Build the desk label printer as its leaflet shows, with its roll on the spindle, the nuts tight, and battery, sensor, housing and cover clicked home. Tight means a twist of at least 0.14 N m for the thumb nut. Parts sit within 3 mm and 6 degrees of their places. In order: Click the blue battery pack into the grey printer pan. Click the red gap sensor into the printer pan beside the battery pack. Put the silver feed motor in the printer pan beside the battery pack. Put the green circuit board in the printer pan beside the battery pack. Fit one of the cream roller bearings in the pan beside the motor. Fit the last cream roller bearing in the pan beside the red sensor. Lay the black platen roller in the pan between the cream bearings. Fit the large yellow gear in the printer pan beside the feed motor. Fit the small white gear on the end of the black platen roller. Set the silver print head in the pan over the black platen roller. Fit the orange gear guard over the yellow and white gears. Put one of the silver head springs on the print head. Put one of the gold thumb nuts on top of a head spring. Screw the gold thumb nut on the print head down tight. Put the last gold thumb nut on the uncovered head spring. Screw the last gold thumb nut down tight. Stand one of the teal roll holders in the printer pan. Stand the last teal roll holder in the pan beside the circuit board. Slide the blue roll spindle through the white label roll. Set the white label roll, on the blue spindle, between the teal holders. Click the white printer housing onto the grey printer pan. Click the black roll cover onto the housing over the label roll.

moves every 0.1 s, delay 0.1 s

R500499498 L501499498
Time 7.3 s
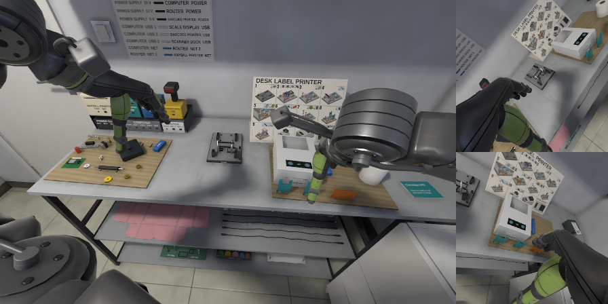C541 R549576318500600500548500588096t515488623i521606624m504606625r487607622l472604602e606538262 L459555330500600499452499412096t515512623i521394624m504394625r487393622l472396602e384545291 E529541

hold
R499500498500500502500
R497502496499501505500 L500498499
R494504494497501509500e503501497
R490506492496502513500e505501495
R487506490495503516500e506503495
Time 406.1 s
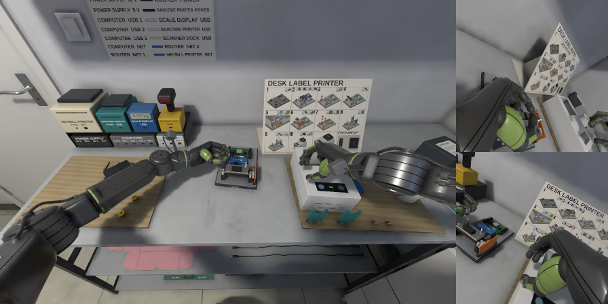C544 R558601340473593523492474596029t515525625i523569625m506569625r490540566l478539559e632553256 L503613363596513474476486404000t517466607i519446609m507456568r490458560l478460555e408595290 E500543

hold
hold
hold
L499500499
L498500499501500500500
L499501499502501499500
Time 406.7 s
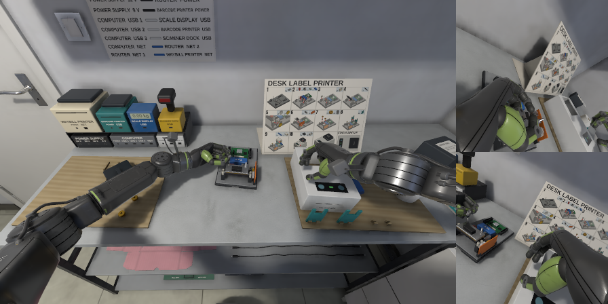C544 R558601340473593523492474596029t515525625i523569625m506569625r490540566l478539559e632553256 L504615363596513474476487404000t517466607i519446609m507456568r490458560l478460555e409596290 E500543

L499502498503501499500
L499503498503500499500
L499501499503500499500
L499502498502501499500e506508497
Le506508496
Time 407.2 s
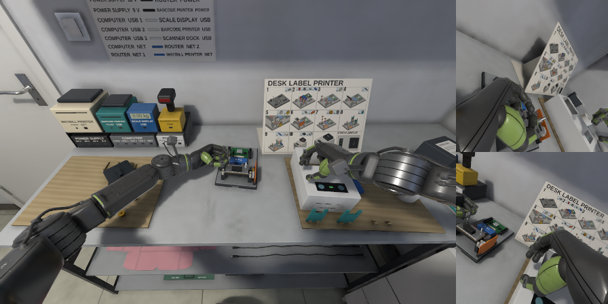C544 R558601340473593523492474596029t515525625i523569625m506569625r490540566l478539559e632553256 L504616363596512474475492404000t517466607i519446609m507456568r490458560l478460555e411599289 E500543

L499500499501500500500
hold
hold
hold
L499499499501500499500
L499499500502500499500
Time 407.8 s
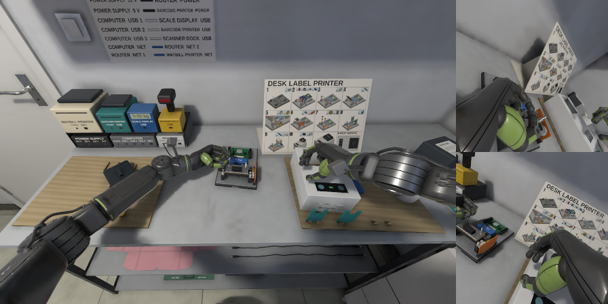C544 R558601340473593523492474596029t515525625i523569625m506569625r490540566l478539559e632553256 L503617363596513474474493404000t517466607i519446609m507456568r490458560l478460555e412601288 E500543

L499499500503500499500
L499499500503500499500
L499499499502500499500
L499499499502501500500
L499499499502501500500
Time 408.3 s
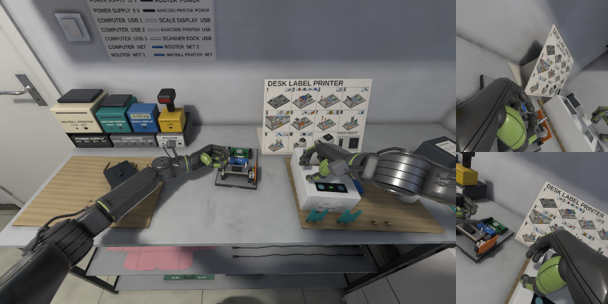C544 R558601340473593523492474596029t515525625i523569625m506569625r490540566l478539559e632553256 L503617363596512474474498403000t517466607i519446609m507456568r490458560l478460555e414603287 E500543

hold
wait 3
L500499500
hold
L499500500
L499501499
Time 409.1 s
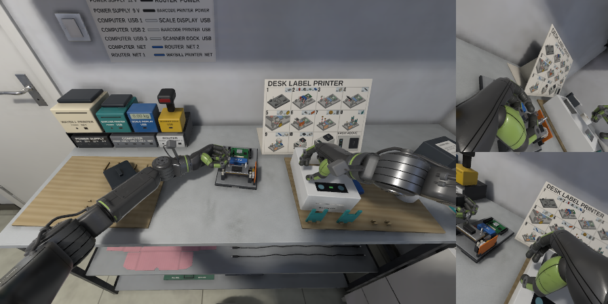C544 R558601340473593523492474596029t515525625i523569625m506569625r490540566l478539559e632553256 L504617363596513473473499404000t517466607i519446609m507456568r490458560l478460555e414603287 E500543

L499501499
L499501499
L499502499
hold
hold
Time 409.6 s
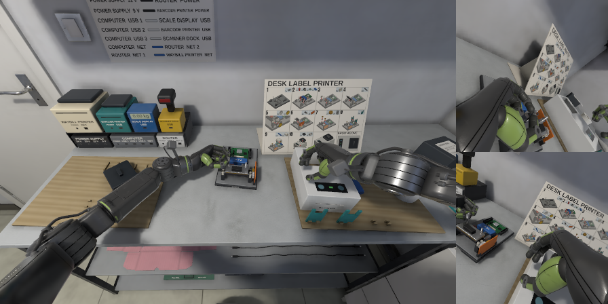C544 R558601340473593523492474596029t515525625i523569625m506569625r490540566l478539559e632553256 L504618363596513473473499404000t517466607i519446609m507456568r490458560l478460555e415604287 E500543

hold
hold
L498500499
L498502499
L499504499
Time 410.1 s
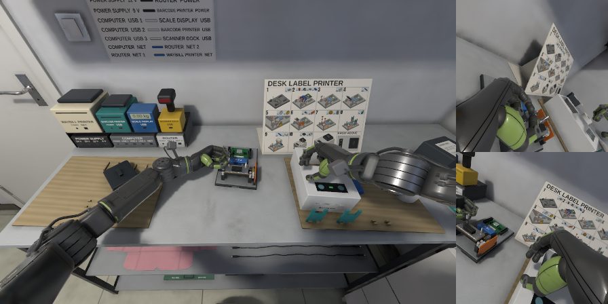C544 R558601340473593523492474596029t515525625i523569625m506569625r490540566l478539559e632553256 L504618363596513473473499404000t517466607i519446609m507456568r490458560l478460555e415604287 E500543

L499504498
L500503498t500498499i500502499
L500503499
L499499499t500497499i500502499r500500499l501500499
Lt500498500m500500499l501499499
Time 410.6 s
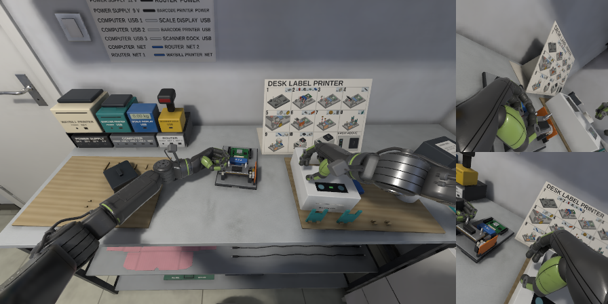C544 R558601340473593523492474596029t515525625i523569625m506569625r490540566l478539559e632553256 L503621363596513473473499404000t517463605i519449607m507456568r490458560l478460555e416605287 E500543

Lt500498500
Li500502499
hold
Lt500497499i500503499r500500499
L498498499m500500499l500500499
L497497500t501496499m500500498r500499498
L494495501i501503498m500499498r500499498l500499498
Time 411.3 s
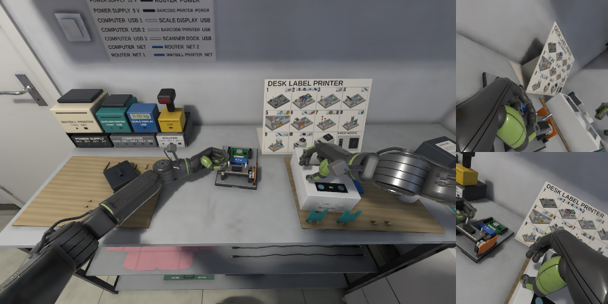C544 R558601340473593523492474596029t515525625i523569625m506569625r490540566l478539559e632553256 L503620363596513473473499404000t517462605i519450607m507456566r490458559l479459554e416605287 E500543

L491493501t501496498m500499498r500499498
L489490501m500499498r500499498l500499498
L487486502t500496498
L486481502
L487478502501500501500
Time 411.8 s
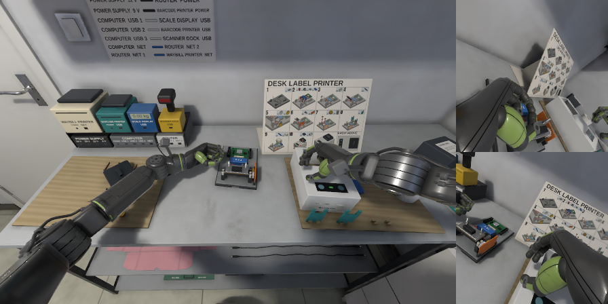C544 R558601340473593523492474596029t515525625i523569625m506569625r490540566l478539559e632553256 L498615365596513474473499404000t518461606i520450607m507455563r490457556l478458551e413603287 E500543

L487478499501499504500
L486481496502499507500
L483485494503498511500t500500501i499499501m500501501r500501501l500501501
L480490491504498515500t497513507i498484507m500501505r499500503e469468497
L475492488504497517500t496525510i496470509m500502510r500502508l501503505
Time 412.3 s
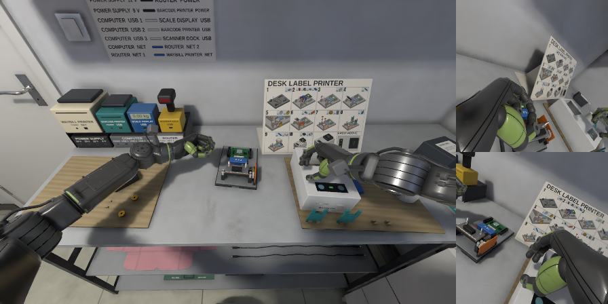C544 R558601340473593523492474596029t515525625i523569625m506569625r490540566l478539559e632553256 L490606363594527477476499403000t517462606i520449608m507455564r490457557l478459551e402594286 E500543

L471493487504497517500t496526508i496469507r500502505l501502505
L468493486505497518500t499517503m500500506r500501503
L467493485504497518500t501509500r500500502l500500502
L466494484504497518500t501503500r500500502l500500502
L465495484503498519500t500502500r500500502
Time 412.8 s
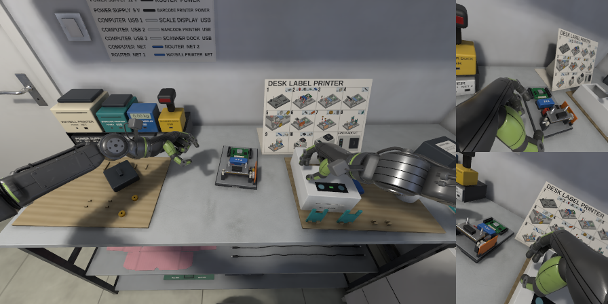C544 R558601340473593523492474596029t515525625i523569625m506569625r490540566l478539559e632553256 L473604357580558486483500402039t514490615i515416616m507456574r490459563l478461557e385574280 E500543

L463495483503497519500t501500500r500500502l501500502
L463496483503497518500r500501501
L463499483503497518500r500501501
L464502484502497519500l500500501
L465504484502497519500
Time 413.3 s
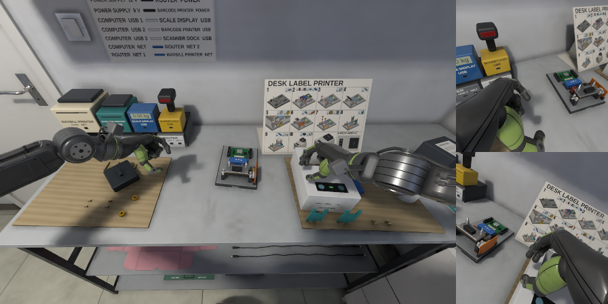C544 R558601340473593523492474596029t515525625i523569625m506569625r490540566l478539559e632553256 L451605348556583494489501401039t515490615i515416616m507456574r490460566l479461559e375562268 E500543

L467507484502497518500
L469511485501497518500
L471516486501497519500
L474521488501497518500e497496492
L477526489501497518500
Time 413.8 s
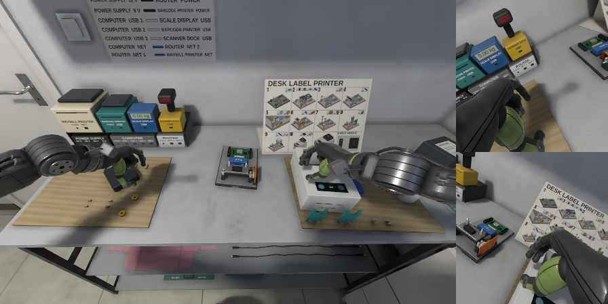C544 R558601340473593523492474596029t515525625i523569625m506569625r490540566l478539559e632553256 L433612341524597500494501400039t515490615i515416616m507456574r490460566l479461560e371559258 E500543

L482528491501497516500
L487528493501497512500
L492522495501498508500
L496514497500500505500
L499506498
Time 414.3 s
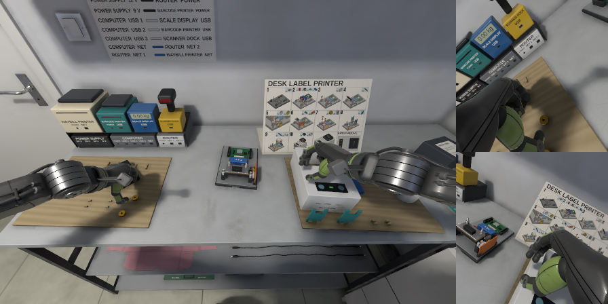C544 R558601340473593523492474596029t515525625i523569625m506569625r490540566l478539559e632553256 L424626337502600502498502400039t515490615i515416616m507456574r490460566l479461560e371560258 E500543

L500502499500500501500
hold
L500499499
hold
hold
hold
L501498499
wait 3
Lt500501501i500498502m499500502
Lt500506505i502492506m499498516
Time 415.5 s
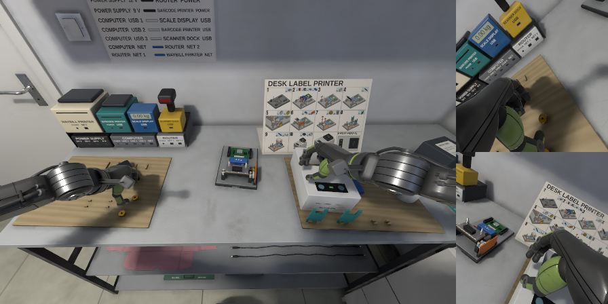C544 R558601340473593523492474596029t515525625i523569625m506569625r490540566l478539559e632553256 L424627337500600502498502400039t515490615i515416616m507456574r490460566l479461560e371561258 E500543

Lt501513508i504485508m498485537
Lt497518506i505483505m499453546
Lt500514503i506491502m501441533
Lt501508501i505497501m502458515
Lt501504500i503498500m502477501
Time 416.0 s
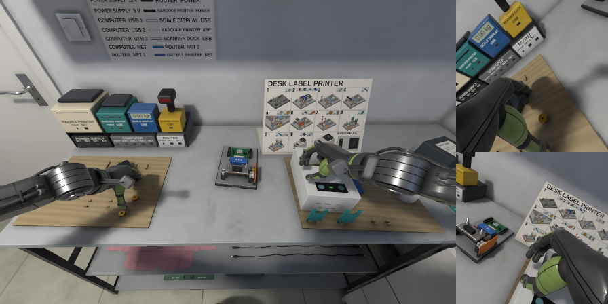C544 R558601340473593523492474596029t515525625i523569625m506569625r490540566l478539559e632553256 L424627337500600502498502400093t515510623i521397624m505407625r490460566l479461560e371561258 E500543

hold
Lt499497501i501503501m500500499
Lt500489501i501511500m500512500
L500500499t500485501
Lt500488500i500508499m500512500
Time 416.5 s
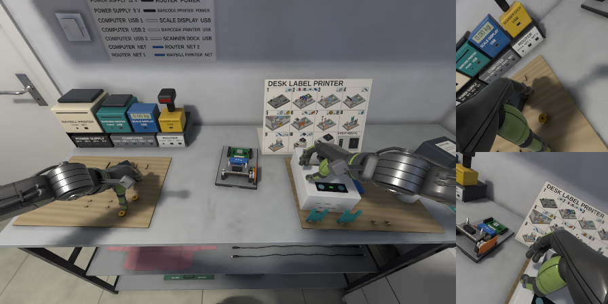C544 R558601340473593523492474596029t515525625i523569625m506569625r490540566l478539559e632553256 L424627337500600502498502400086t515505625i524405627m506402625r490460566l479461560e371561258 E500543

Lt500490500i500509500m500512500
Lt500488500i500512500m500512500
Lt500486500i500511500m500512500
Lt500489500i500511500m500512500
Lt500490500i500511500m500511500
